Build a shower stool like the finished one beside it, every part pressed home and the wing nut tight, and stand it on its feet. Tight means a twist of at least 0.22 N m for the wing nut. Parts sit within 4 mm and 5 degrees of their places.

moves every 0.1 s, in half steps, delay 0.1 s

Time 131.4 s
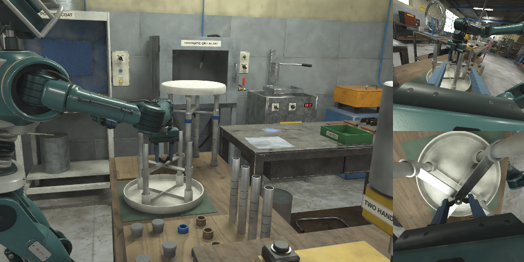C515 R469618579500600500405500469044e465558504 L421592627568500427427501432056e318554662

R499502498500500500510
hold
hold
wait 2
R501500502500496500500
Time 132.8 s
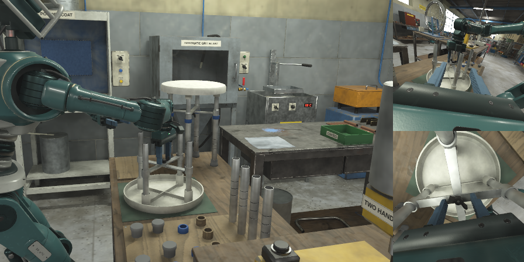C515 R470618578500600500465500406054e466556504 L421592627568500427427501432056e318554662

R500500500500394500500
R500500500500394500500
R500500500500394500500
R501500502500394500500
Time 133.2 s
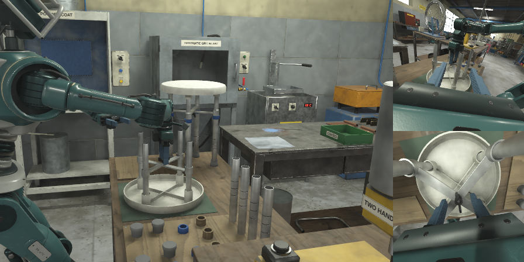C515 R470618579500600499541499409054e466554505 L421592627568500427427501432056e318554662

R501498502500394500500
R500500500500394500500
R499500498500394500500
R501500497500398500500
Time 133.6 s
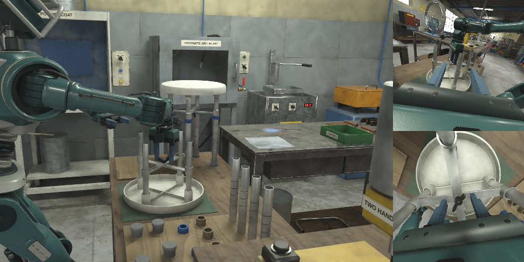C515 R470618579500600500594499465054e466552505 L421592627568500427427501432056e318554662

R500500500501416502500
R500500500499440503500
R500500500500468500500
R498500501500488500500
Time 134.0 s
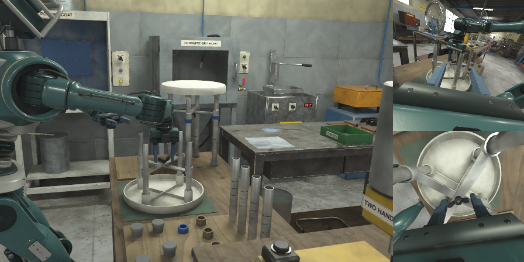C515 R470618579500600500597500526054e467552505 L421592627568500427427501432056e318554662

hold
R500500500
R500500500500502500460
R500500500500502500460
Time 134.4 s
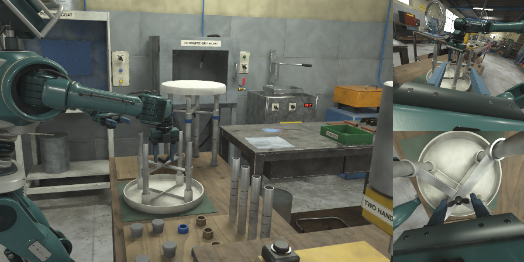C515 R470618579500600500595500531054e467551505 L421592627568500427427501432056e318554662

R500500500500500500460
R500500500500500500460
R500500500500500500490
R500500500500500500490
R500500500500500500490
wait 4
R500502500
R500502500500504500500
R500502500500522500500
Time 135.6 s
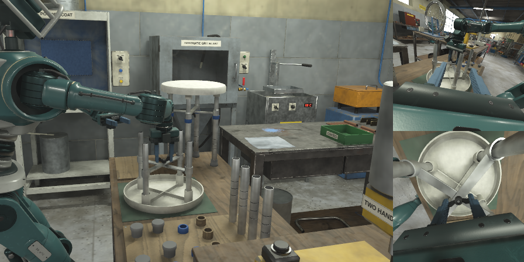C515 R470618579500600500595500531044e467551505 L421592627568500427427501432056e318554662

R500502500500544500500
R500502500499572498500
R500502500499594498500e500500500
R500502500500606500500
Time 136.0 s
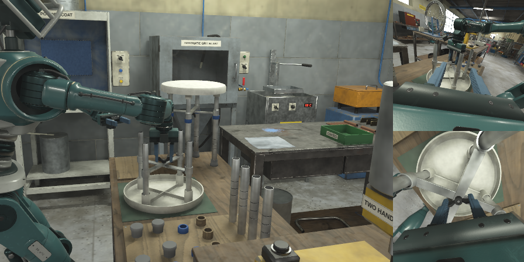C515 R470618579500600500600500500044e466552505 L421592627568500427427501432056e318554662

R500502500499606498500
R500502500499606498500
R499500498499606498500
R501500497499606498500
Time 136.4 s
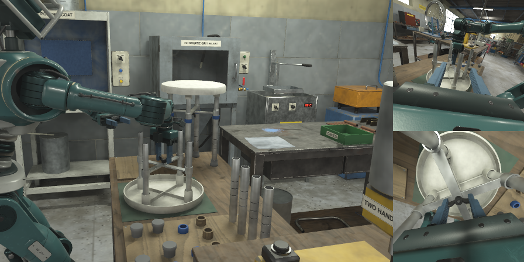C515 R470618579500600500571500430044e466553505 L421592626568500427427501432056e318554662

R501500497499606498500
R499502498497606499500
R500502500497606499500
R500502500497606499500
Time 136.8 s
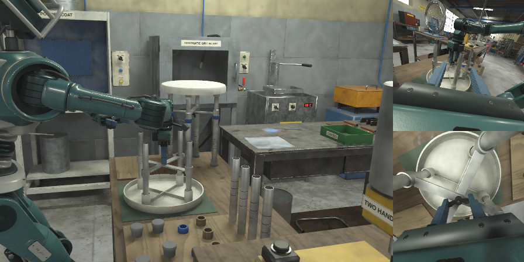C515 R470618579500600500501500400044e466555504 L421592627568500427427501432056e318554662

R499502498499606498500e498502501
R499502498500606500500
R500502500500602500500
R500502500498584501500
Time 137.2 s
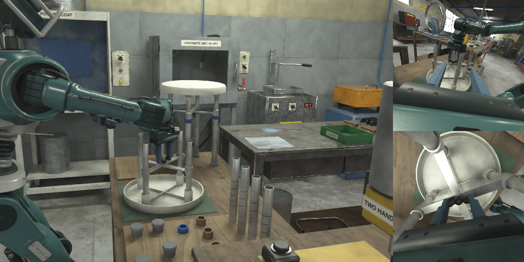C515 R469618579500600500430500429044e466556504 L421591627568500427427501432056e318554662

R500502500498562501500
R500502500500534500500
hold
hold
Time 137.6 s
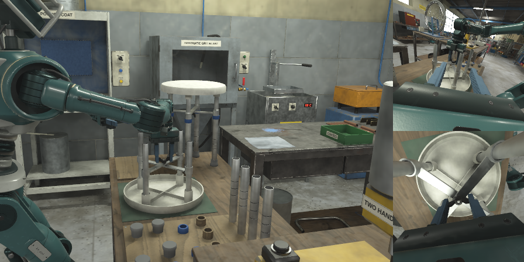C515 R469618579500600500405500469044e465558504 L421592627568500427427501432056e318554662

R500502500498500501514
R500502500498500501510
hold
hold
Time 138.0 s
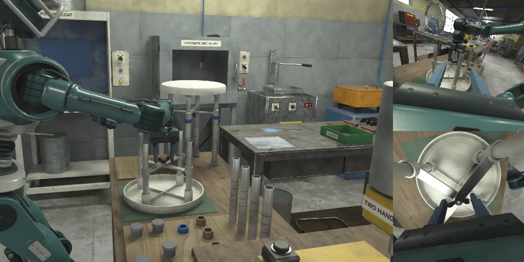C515 R469619579500600499405500470054e465558504 L421592627568500427427501432056e318554662

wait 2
R500498500500496500500
R500498500500478500500
R500500500500454500500
R500500500500426500500
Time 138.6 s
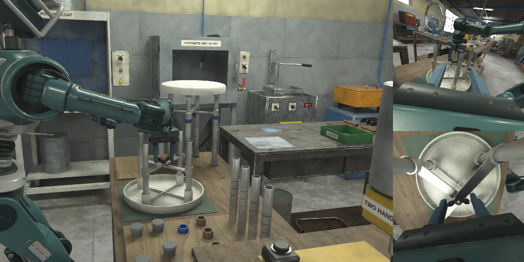C515 R469619579500600499409499459054e465558504 L421591627568500427427501432056e318554662

R500500500500406500500
R500500500501398502500
R500500500501396502500
R500500500500394500500
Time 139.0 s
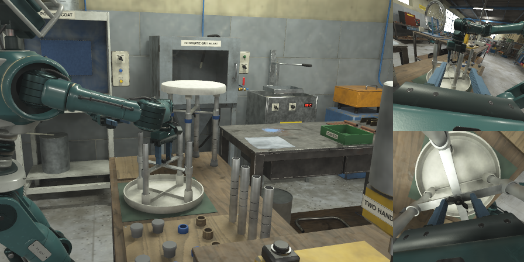C515 R469619578499600499456499410054e466556504 L421592627568500427427501432056e318554662

R500498500500394500500
R500498500500394500500
R500500500500394500500
R500500500501394502500
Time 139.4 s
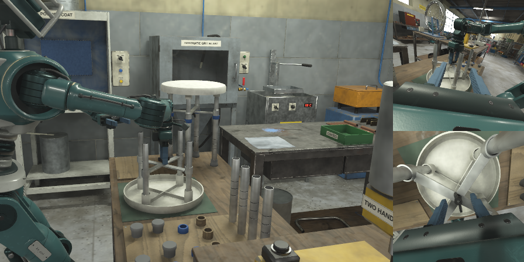C515 R470618579500600499533499405054e466554505 L421592627568500427427501432056e318554662

R500500500501394502500
R502500499500394500500
R500500500500394500500
R500500500500394500500
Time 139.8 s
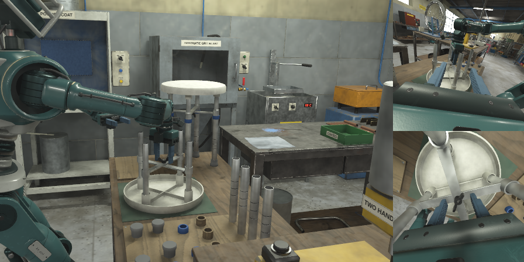C515 R470618579500600499590500456054e466553505 L421592627568500427427501432056e318554662

R500500500500398500500e503488501
R500502500500414500500
R500500500501438502500
R500500500501468502500
